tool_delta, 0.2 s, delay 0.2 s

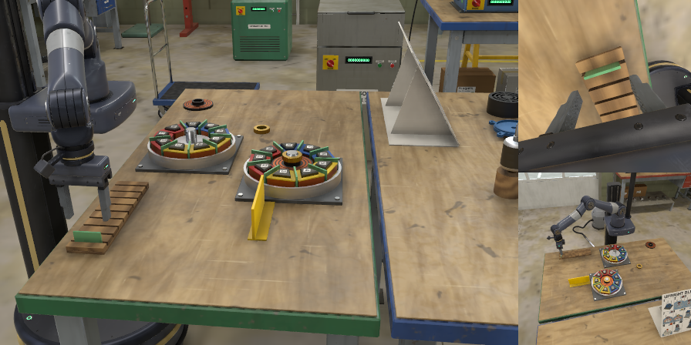R -364 567 1016, 0 100 0, -99 0 17, 70. Base. Camera 641, -1 43 90, 100 3 0

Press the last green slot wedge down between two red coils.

R517501502499501496500 B500500500
